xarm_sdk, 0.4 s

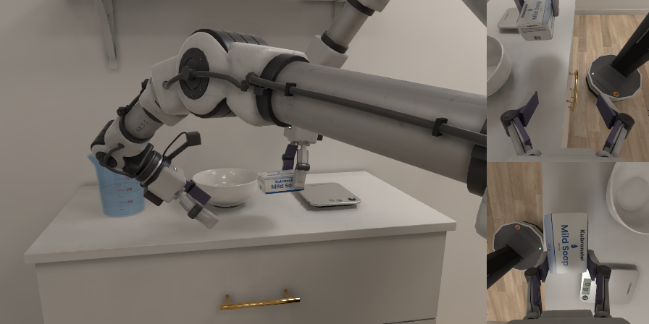R 549 -183 100, 11 12 -99, 77 -64 1, 60. L 624 3 64, -46 -60 -66, -75 66 -8, 96. Camera 148 538 334, 58 -78 -23, -80 -59 -1
right.set_servo_cartesian([549.4, -182.6, 100.4, 179.7, -9.4, 50.6])
right.set_gripper_position(531)
left.set_servo_cartesian([624.4, 3.1, 64.4, -173.3, -48.3, -136.4])
left.set_gripper_position(850)

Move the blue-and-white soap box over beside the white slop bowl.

right.set_servo_cartesian([559.5, -144.6, 45.1, 180.1, -10.0, 60.0])
right.set_gripper_position(447)
left.set_servo_cartesian([613.7, -49.8, 56.1, -178.7, -59.0, -121.9])
